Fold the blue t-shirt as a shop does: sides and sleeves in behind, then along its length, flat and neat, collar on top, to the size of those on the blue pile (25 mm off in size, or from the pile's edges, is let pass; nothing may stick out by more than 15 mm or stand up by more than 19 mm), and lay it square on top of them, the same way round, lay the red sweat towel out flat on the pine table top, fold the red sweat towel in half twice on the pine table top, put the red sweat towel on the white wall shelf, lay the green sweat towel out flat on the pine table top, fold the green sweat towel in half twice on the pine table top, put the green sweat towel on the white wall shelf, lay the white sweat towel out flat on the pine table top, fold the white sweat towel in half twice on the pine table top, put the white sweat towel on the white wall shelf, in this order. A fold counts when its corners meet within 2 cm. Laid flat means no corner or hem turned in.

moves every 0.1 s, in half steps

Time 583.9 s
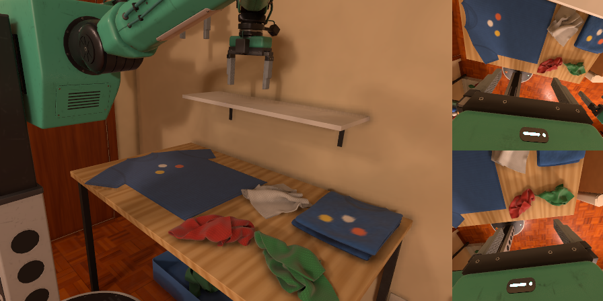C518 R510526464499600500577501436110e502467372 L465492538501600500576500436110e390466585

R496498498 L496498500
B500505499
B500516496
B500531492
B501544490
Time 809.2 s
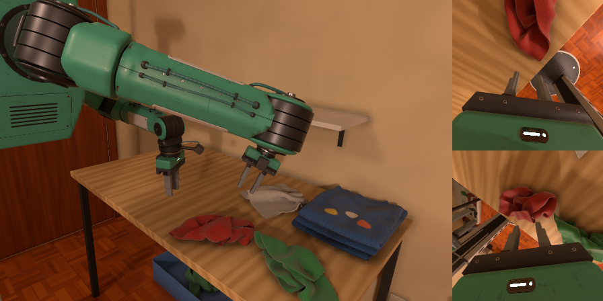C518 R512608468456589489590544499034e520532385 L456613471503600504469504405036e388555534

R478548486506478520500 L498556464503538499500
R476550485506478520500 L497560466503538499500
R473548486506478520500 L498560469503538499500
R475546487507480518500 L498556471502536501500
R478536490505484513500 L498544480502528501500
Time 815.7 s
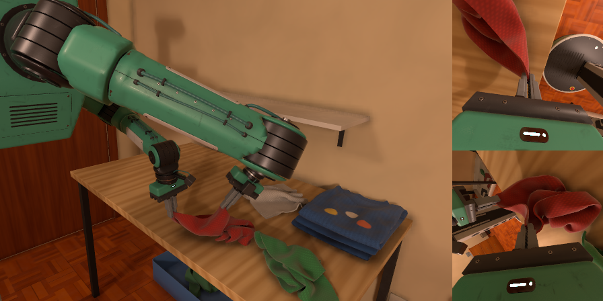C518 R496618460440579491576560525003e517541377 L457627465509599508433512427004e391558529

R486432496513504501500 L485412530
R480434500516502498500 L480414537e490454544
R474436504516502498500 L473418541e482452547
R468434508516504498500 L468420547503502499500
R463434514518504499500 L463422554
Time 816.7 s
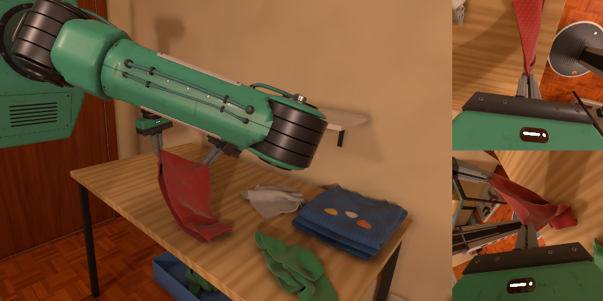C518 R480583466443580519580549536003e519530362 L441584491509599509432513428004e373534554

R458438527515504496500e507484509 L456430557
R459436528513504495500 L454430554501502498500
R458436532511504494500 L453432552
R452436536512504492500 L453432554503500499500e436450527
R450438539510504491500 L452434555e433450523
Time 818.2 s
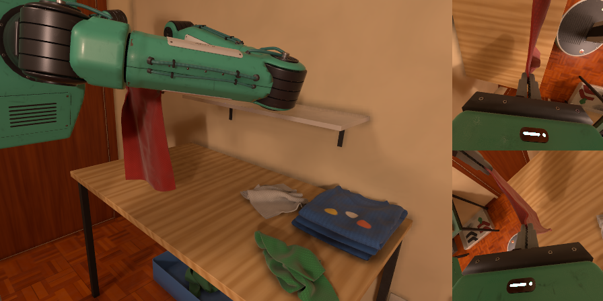C518 R440536501461579548590522537003e521515406 L403534535512599512432517429004e316505566

R495492502
hold
hold
R499498497501500498500
R499498497
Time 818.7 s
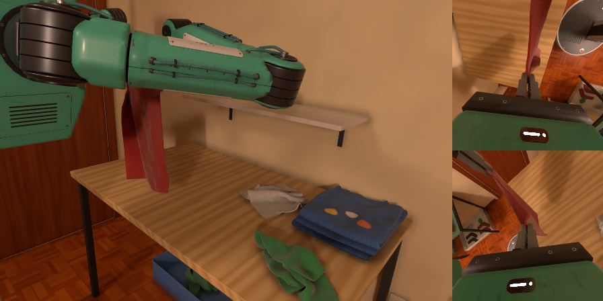C518 R439535502462579548590521537003e520515408 L403534536512599512432517429004e315504566

hold
hold
hold
hold
hold
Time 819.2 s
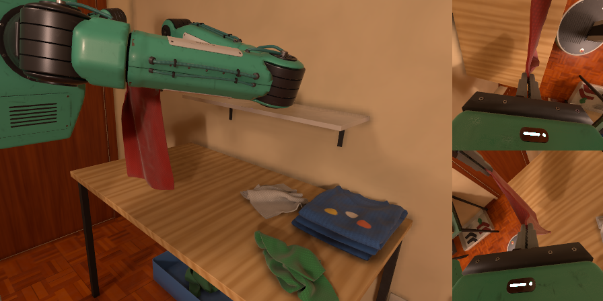C518 R439535502462579548590521537003e520514408 L403534536512599512432517429004e315504566

hold
hold
hold
hold
hold
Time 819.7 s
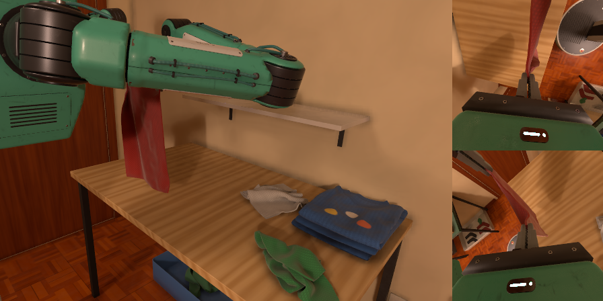C518 R439535502462579548590521537003e520515408 L403534536512599512432517429004e315504566

hold
hold
hold
hold
hold
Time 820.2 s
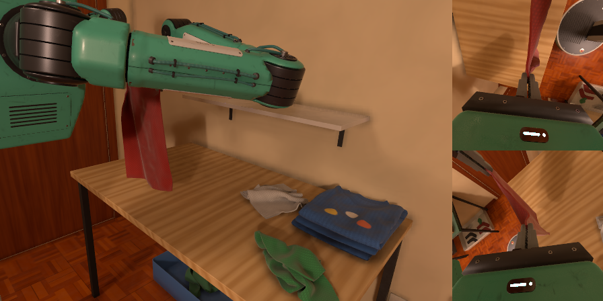C518 R439535502462579548590521537003e520515408 L403534536512599512432517429004e315504566

hold
hold
hold
hold
hold
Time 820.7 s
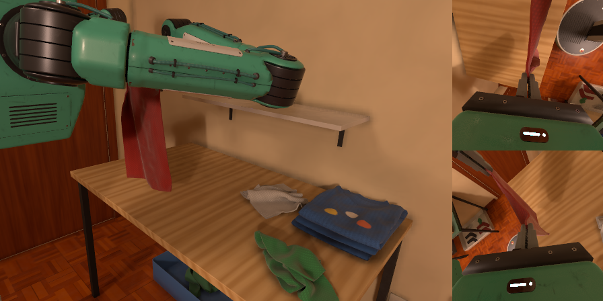C518 R439535502462579548590521537003e520514408 L403534536512599512432517429004e315504566

hold
hold
hold
hold
hold
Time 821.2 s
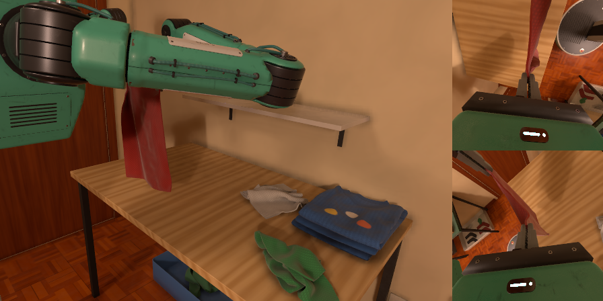C518 R439535502462579548590521537003e520514408 L403534536512599512432517429004e315504566

hold
hold
hold
hold
hold
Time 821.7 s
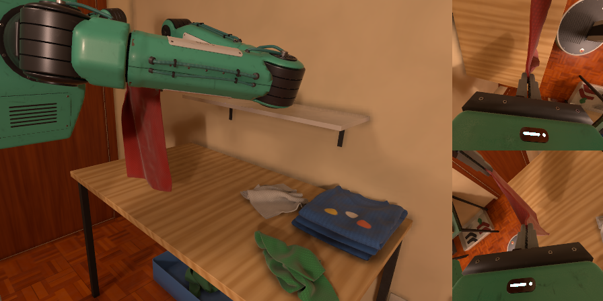C518 R439535502462579548590521537003e520515408 L403534536512599512432517429004e315504566

hold
hold
hold
hold
hold
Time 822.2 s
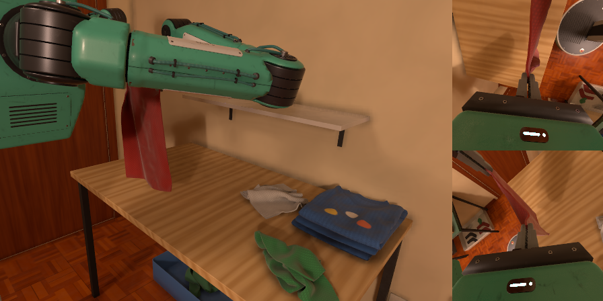C518 R439535502462579548590521537003e520515408 L403534536512599512432517429004e315504566

hold
hold
hold
hold
B504501500
B513503500
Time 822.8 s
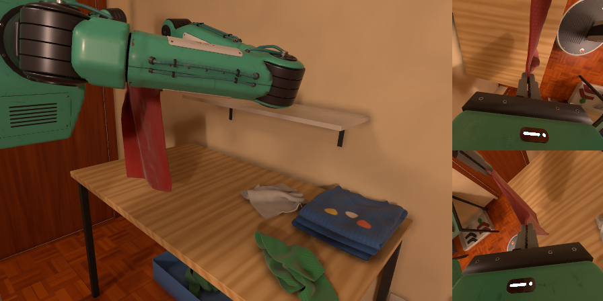C518 R439535502462579548590521537003e521515408 L403534536512599512432517429004e315504566

B525506500
B536508500
B543510500
B545510500
L496496494 B544510500
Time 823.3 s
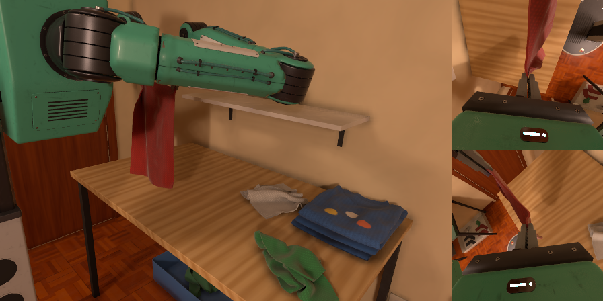C518 R450535520462579548590522537003e531515425 L414534554511599512432517428004e326505583

B537509500
B528507499
B515503499
hold
hold
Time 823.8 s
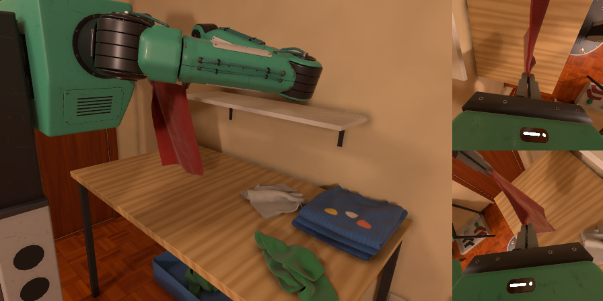C518 R456535531462579548590521537003e538514436 L420534565512599512432517429004e332504594

hold
hold
hold
hold
hold
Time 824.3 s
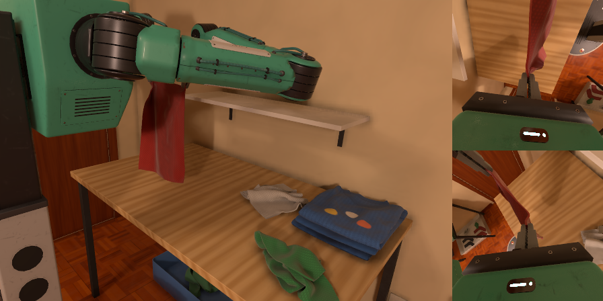C518 R457535530462579548590521537003e537515436 L420534564512599512432517429004e332504594

hold
hold
hold
hold
L501500498
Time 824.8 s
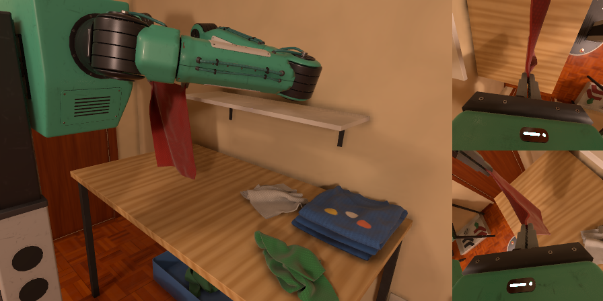C518 R456535530462579548590521537003e537514436 L420534564512599512432517429004e332504594

hold
hold
hold
R520500504502498496500 L520498504501500498500
R545500513504494491500 L544498515503500497500
